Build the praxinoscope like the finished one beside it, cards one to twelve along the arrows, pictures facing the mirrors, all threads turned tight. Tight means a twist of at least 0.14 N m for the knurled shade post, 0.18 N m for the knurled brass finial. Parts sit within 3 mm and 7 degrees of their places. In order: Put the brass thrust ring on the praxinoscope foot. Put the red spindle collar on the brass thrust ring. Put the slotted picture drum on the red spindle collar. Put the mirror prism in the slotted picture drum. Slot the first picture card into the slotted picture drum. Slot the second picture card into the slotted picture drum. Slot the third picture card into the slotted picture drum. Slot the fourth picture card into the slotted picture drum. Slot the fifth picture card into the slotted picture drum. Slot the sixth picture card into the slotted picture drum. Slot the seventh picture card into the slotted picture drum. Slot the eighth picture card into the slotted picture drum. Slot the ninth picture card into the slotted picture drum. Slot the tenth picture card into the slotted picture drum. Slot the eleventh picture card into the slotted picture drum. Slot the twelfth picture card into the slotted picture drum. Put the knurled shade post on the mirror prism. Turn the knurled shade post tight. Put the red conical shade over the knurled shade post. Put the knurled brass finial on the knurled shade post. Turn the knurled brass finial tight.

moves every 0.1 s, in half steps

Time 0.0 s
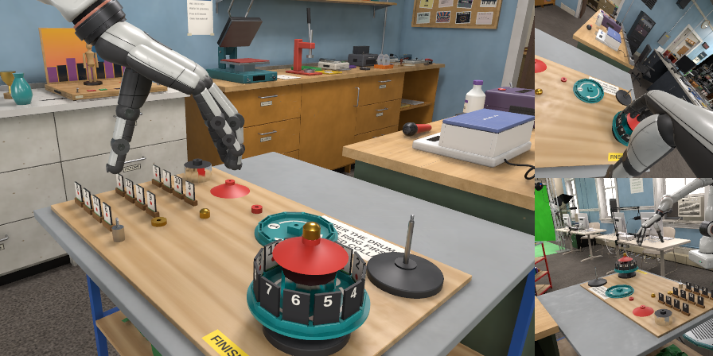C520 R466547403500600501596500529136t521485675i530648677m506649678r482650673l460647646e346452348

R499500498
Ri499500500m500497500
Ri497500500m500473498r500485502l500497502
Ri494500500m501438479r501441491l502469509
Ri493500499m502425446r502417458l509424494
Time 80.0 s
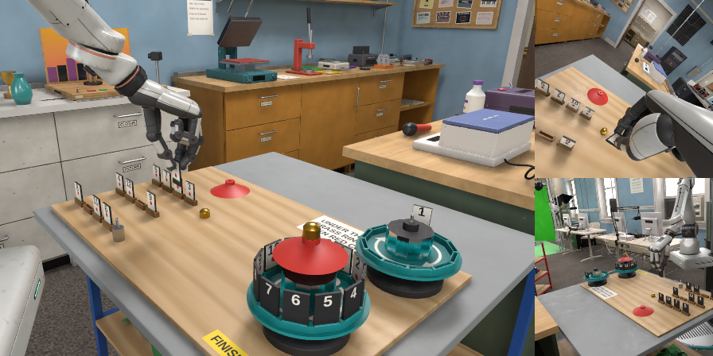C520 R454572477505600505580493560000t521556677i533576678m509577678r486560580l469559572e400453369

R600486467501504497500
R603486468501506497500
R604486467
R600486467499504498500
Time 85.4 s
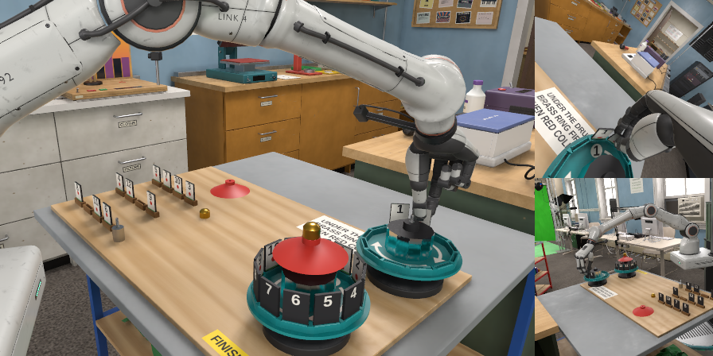C520 R578584444504600504556494583003t521554677i534578678m509578678r486560580l469559572e467495377

Rt500498500i500502500m500503500
Rt500494500i500506500m500506500r500500502l500499502
Ri500506500m500506500r500499502
Rr500498508l501497507
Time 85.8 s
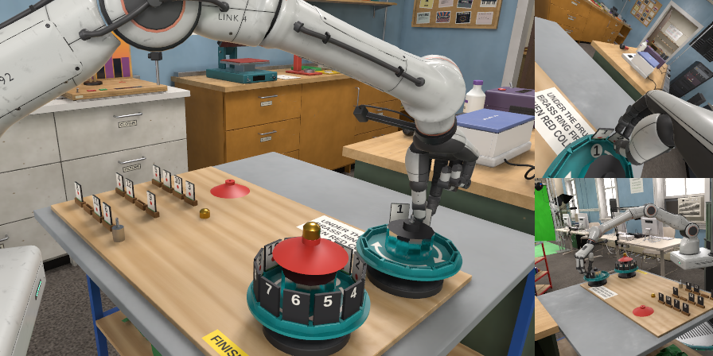C520 R578584444504600504556494583015t521548677i534584678m509584678r486559582l468558574e467495377

Rr500499506l501499504
Ri500501500r500499504l501498507
Rr500500503l501499506
R497492499r500500503l501498504
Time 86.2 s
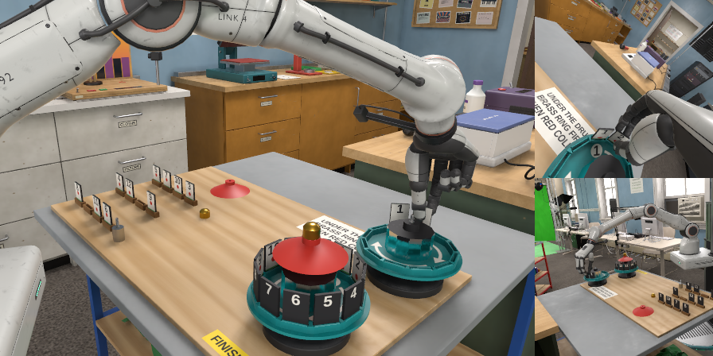C520 R578584444504600504556494583016t521548677i534585678m509585678r486558589l469556583e467495377

R497464499r500500503l501500502
R492436502r500500503l501500501
R465438516500502500500r500500503
R433464532500506500500l500500501
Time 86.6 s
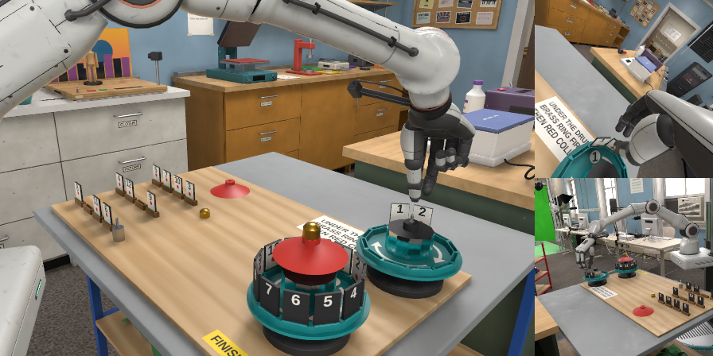C520 R573573447504600504557494582016t521548677i534585678m509585678r486557593l470555584e463489377

R411490546500506500500
R404504549500504500500
R400512551500504500500
R402510550500504500500
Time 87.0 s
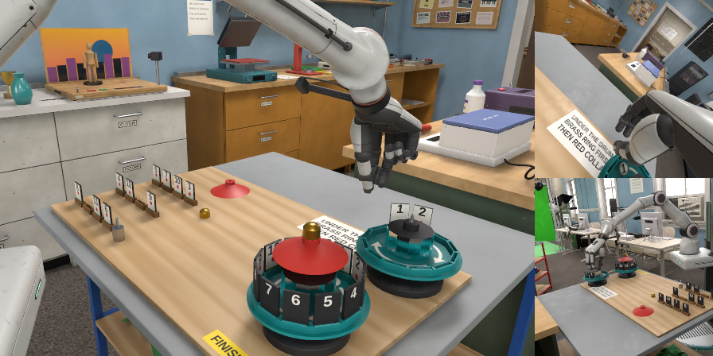C520 R552574458505600505561493579016t521548677i534585678m509585678r486558593l470555585e449476380

R402510550501504502500
R402512550501506502500
R404512549
R403510548500504500500
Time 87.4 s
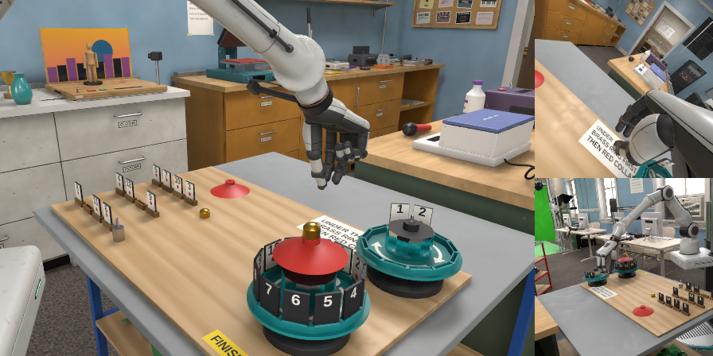C520 R531577469506600505564493577016t521548677i534585678m509585678r486558593l470555585e438469382

R403510548501506502500
R406510548501504502500
R413510545500504500500
R415510544501504502500
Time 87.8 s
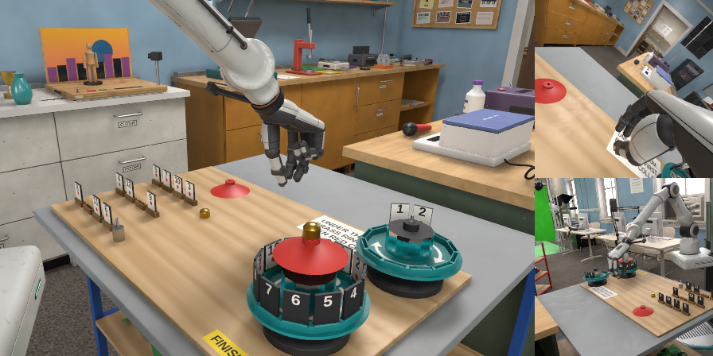C520 R511580480506600505567492574016t521548677i534585678m509585678r486558593l470555585e428465385

R418508542501504502500
R425508538501504502500
R424508539501504502500
R422508540500504500500
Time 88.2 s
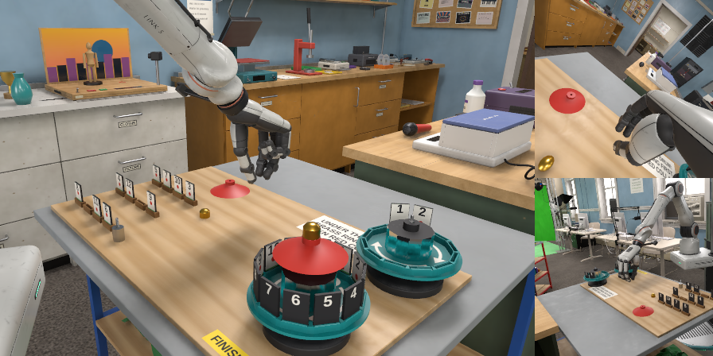C520 R494582489506600505569492572016t521548677i534585678m509585678r486558593l470555585e422464388

R419508539500504500500
R415510541501506502500
R408512548501506502500
R404512549500504500500
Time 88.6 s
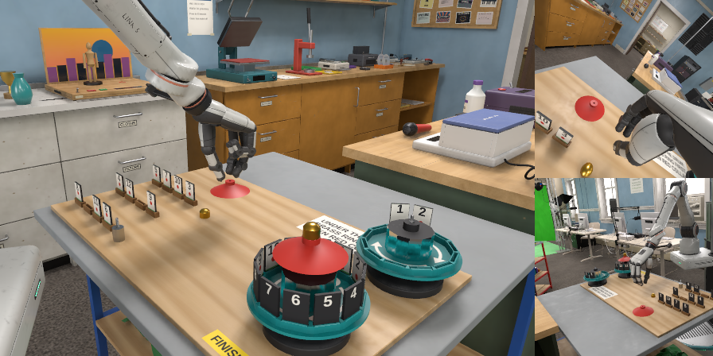C520 R475585499506600505572492569016t521548677i534585678m509585678r486558593l470555585e415464392

R404512549502504499500
R403512548502506499500
R405514547501506502500
R431526536501504502500
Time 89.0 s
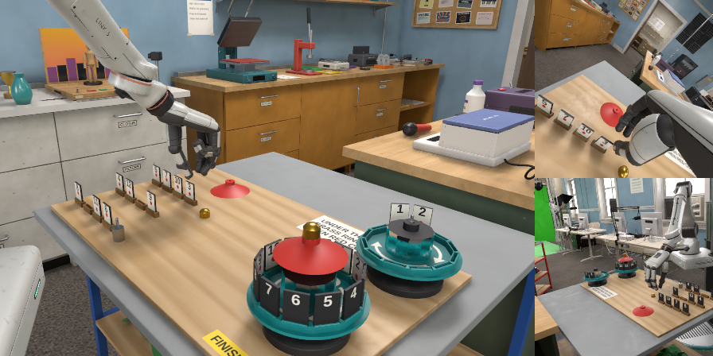C520 R455588510506600506575492566016t521548677i534585678m509585678r486558593l470555585e408466399

R465544516
R492546502
R501532497
R501518497
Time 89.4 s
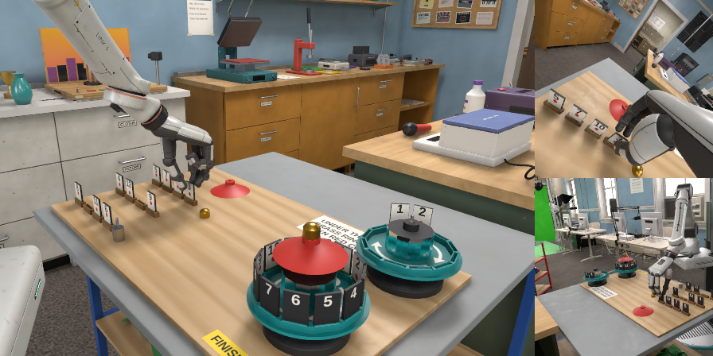C520 R452597512506600506575492566016t521548677i534585678m509585678r486558593l470555585e408470405

R501510497
hold
R501498497
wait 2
R499498498t500504500i500497500m500497500
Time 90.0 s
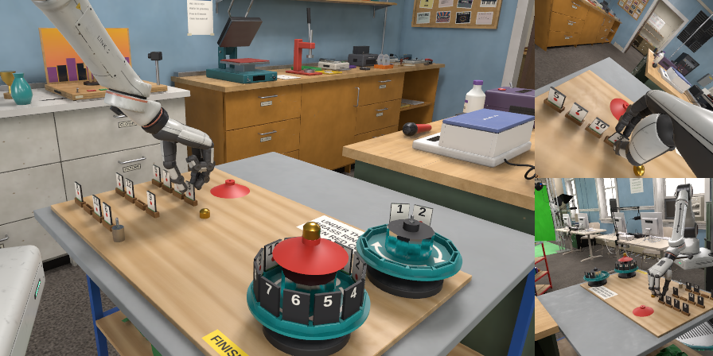C520 R453598512506600506575492566016t521548677i534585678m509585678r486558593l470555585e408470405

Rt500505500i500495500m500495500
Rt500505500i500495500m500495500
Rt500505500i500495500m500495500
Rt500505500i500495500m500495500
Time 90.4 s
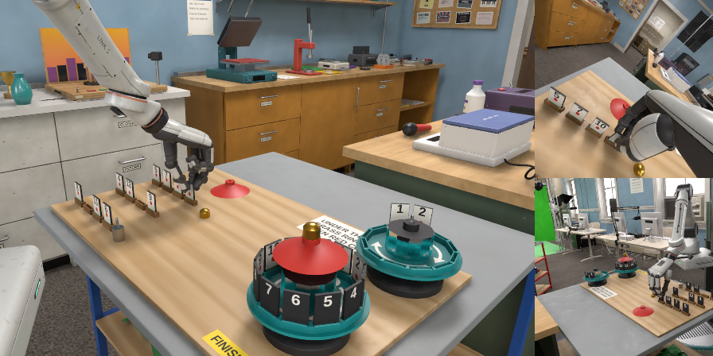C520 R453598512506600506575492566003t521554677i534579678m509579678r486558593l470555585e408470405

Rt500505500i500494500m500495500
R499494498t500501500i500499500m500499500
R501478497t501505498i499498499m500499499r500500499l501500499
R508462494t501509496i499497498m499497498r500500496l501500496
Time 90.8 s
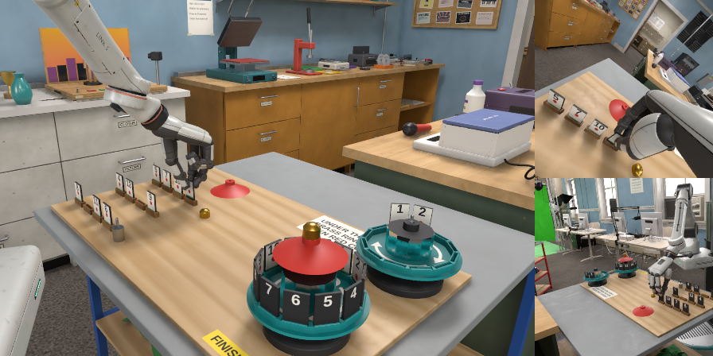C520 R453595512506600506575492566001t521555677i534577678m509578678r486558593l470555584e408470404

R536464477500502500500t501511496i499495498m499496497
R565472460500504500500r500500496l501501496
R582478449500504500500m500495498r500500496l501501496
R590474447500504500500r500500496
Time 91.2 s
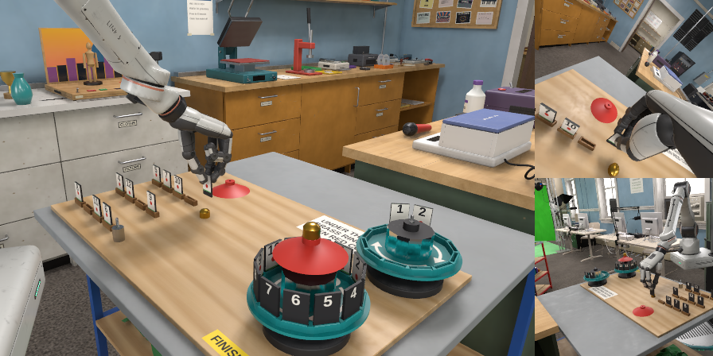C520 R467589503506600506576492564000t521556676i534577678m509577678r486557587l470556579e411466398

R592474446500506500500r500501496l500501497
R592474446500506500500r499501496l500501497
R591474444500506500500
R589472445500506500500r499501497l500501497
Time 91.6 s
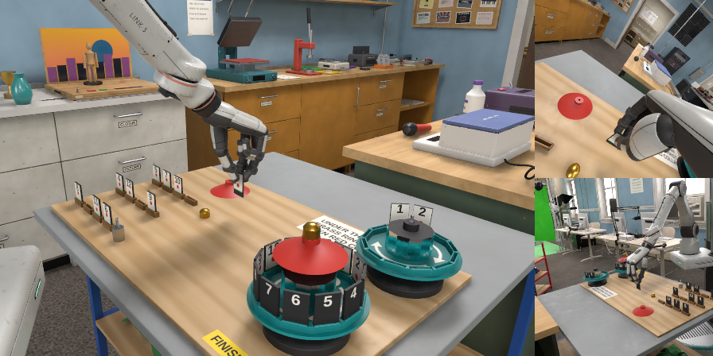C520 R488584492506600506579492561000t521556676i534577678m509577678r486558583l470558575e417464391

R588472448499506498500
R590474447499506498500
R590474447499506498500r500502498l500501498
R591472444
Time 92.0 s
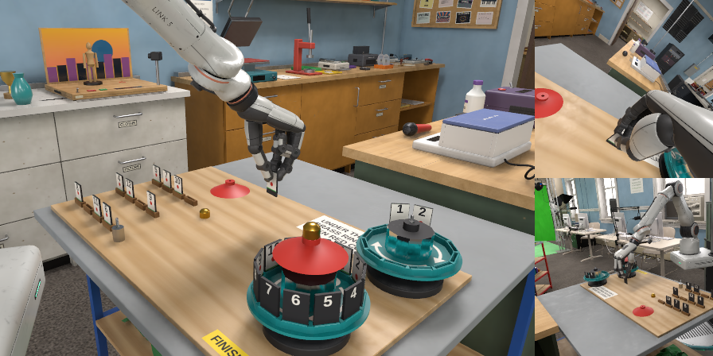C520 R508579480506600505581492558000t521556676i534577678m509577678r486560580l469559573e422463386

R591472444499504498500
R590472447500506500500
R592474446500506500500
R591474444499506498500
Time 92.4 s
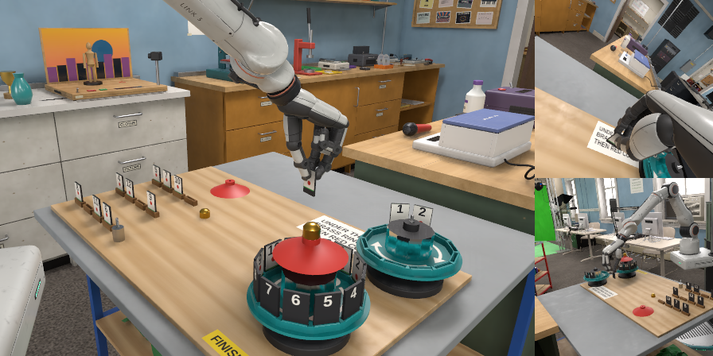C520 R528573469506600505584493554000t521556676i534577678m509577678r486560579l469559572e429464383

R591472444499506498500
R589472445499504498500
R591472444499504498500
R589474445501506497500
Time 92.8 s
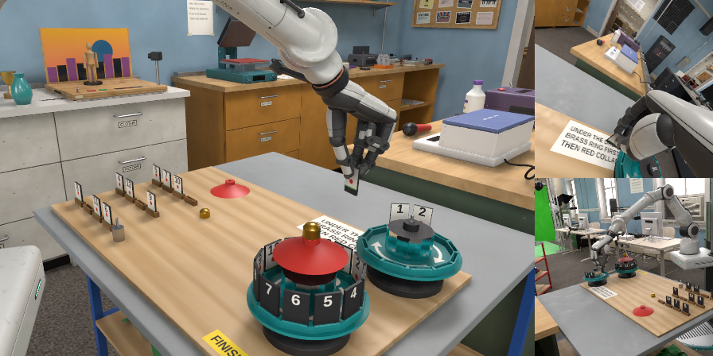C520 R548568457506600504585493552000t521556676i534577678m509577678r486560579l469559572e437468380

R589474445501506497500
R589474445499506498500
R592472446499506498500
R588476448501506497500
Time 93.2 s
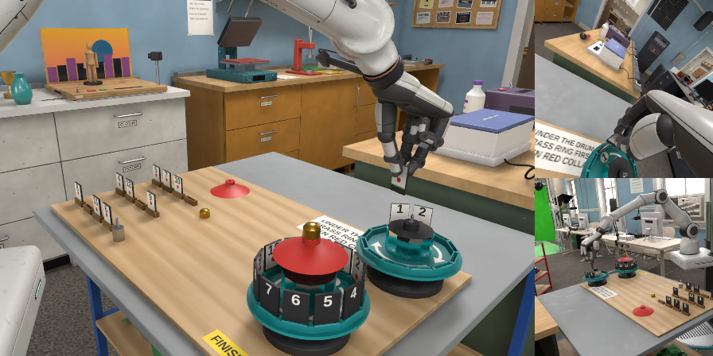C520 R568562446506600504587493548000t521556676i534577678m509577678r486560579l469559572e447473379

R587482446501506497500
R584496448499506498500
R561538462
R530572480501502497500
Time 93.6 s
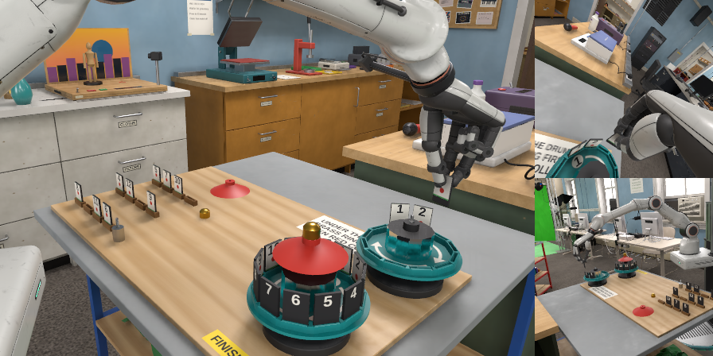C520 R584567436505600503589494545000t521556676i534577678m509577678r486560579l469559572e458483377

R510576493501502497500
R501558497
R497538499
R497522499
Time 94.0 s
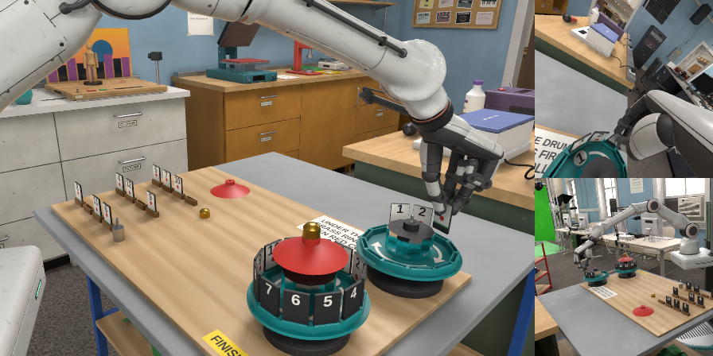C520 R585578436506600503589493545000t521556676i534577678m509577678r486560579l469559572e461487378

R497510499
R497506499
R497502499
hold
